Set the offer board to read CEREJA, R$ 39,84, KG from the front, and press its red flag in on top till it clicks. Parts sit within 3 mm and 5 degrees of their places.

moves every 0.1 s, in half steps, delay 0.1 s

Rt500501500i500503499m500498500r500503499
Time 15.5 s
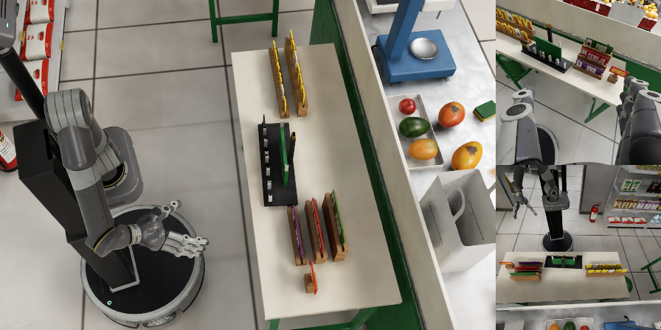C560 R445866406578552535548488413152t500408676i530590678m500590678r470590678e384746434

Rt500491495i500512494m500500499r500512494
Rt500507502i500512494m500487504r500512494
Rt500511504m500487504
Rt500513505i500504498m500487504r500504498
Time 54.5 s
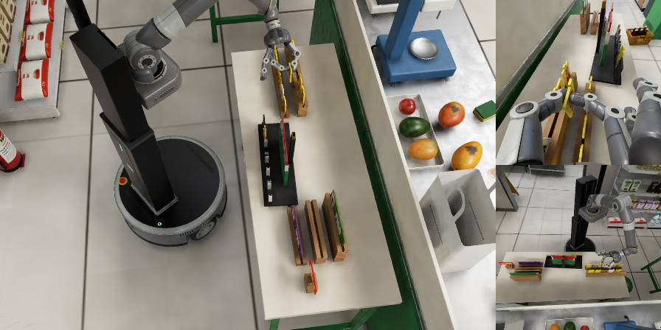C560 R530902592529555422404511473000t500472675i530603672m500494664r470603672e471785599

R437498418499504501500e482460464
R440498415500504500500e485464464
R441500414500506500500e485468464
R445502412e485472464
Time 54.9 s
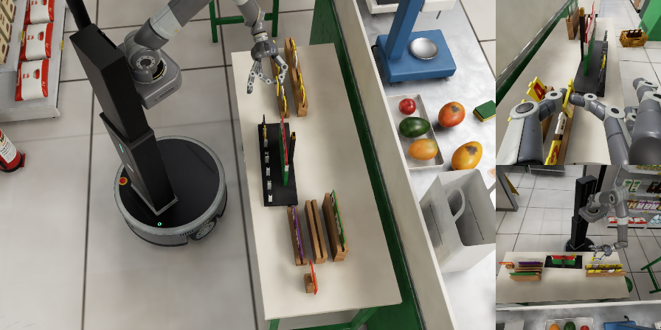C560 R516902574527555421404511475000t500472675i530603672m500494664r470603672e467777590

R448502412500504503500e486476462
R451500409500504503500e488478461
R454500406499504501500e489480459
R459502403499504501500e492484456
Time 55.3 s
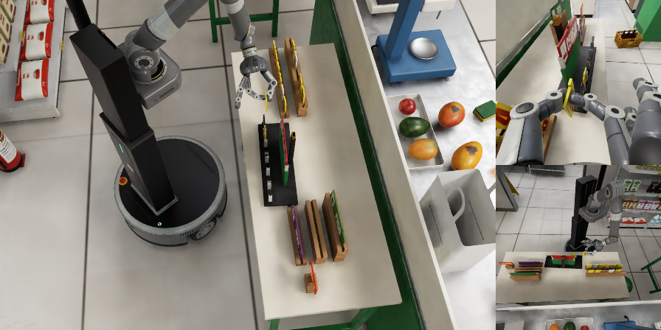C560 R505902553524555420403510477000t500472675i530603672m500494664r470603672e464771582

R468500403500504500500e492486454
R478500402e493488449
R490502400500502500500
R510504408
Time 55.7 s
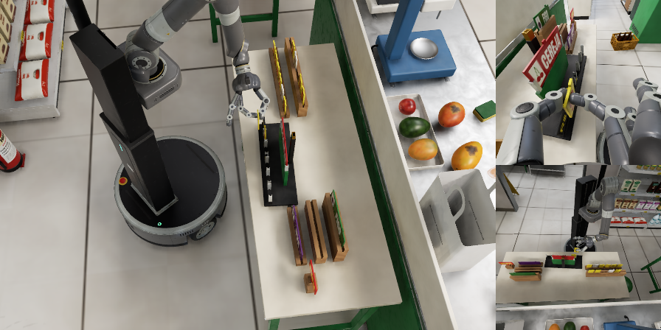C560 R499903531523555420403510480000t500472675i530603672m500494664r470603672e463769571

R531508424
R540514452
R539518476e521522478
R527520492500500500500
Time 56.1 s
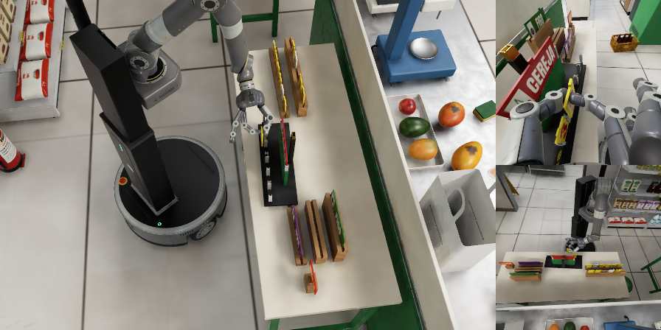C560 R505905517522555419403510480000t500472675i530603672m500494664r470603672e466773564

R510518498
R501510501
R499502501
hold
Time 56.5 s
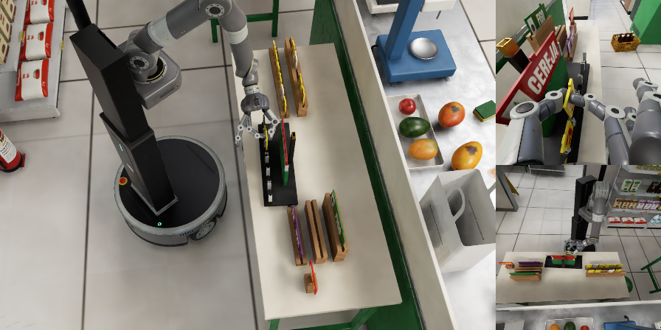C560 R508908516522555419402510480000t500472675i530603672m500494664r470603672e469775564

hold
R501504501
R501510501
R500514500
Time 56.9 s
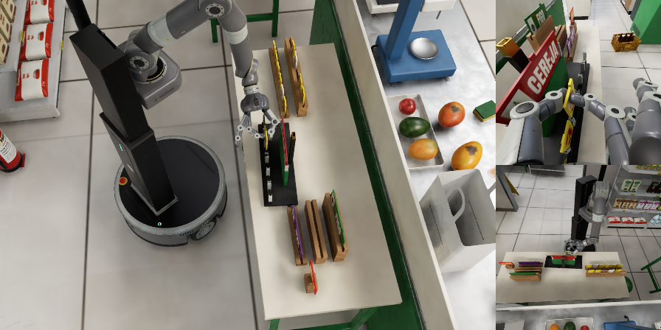C560 R508909517522555419403510480000t500472675i530603672m500494664r470603672e469776564

R500518500
R500526500
R500532500
R500534500
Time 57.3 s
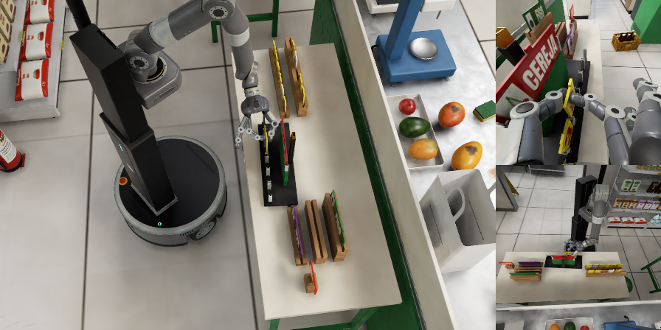C560 R508914516522555419402510480000t500472675i530603672m500494664r470603672e473780564

R499532501e523530497
R499526501500498500500
R500518500
R500512500
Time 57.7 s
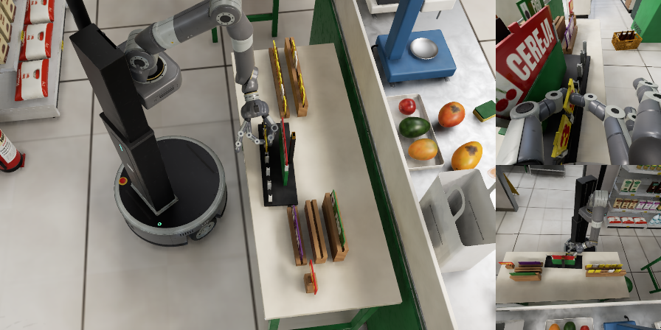C560 R508921516522555419403510480000t500473675i530603672m500494664r470603672e477786564

R500506500
R500502500500500500500
hold
hold
